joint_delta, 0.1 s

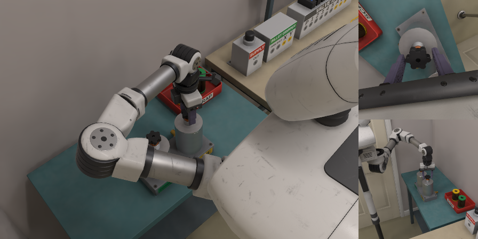R joints -48 110 86 128 72 81 -147, 590 -118 203, 0 0 -100, -92 38 0, 54. Torso joints 668. Base. Camera 63 400 1091, 46 -42 -78, -71 -70 -4

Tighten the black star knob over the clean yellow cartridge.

R499520510500490480332500
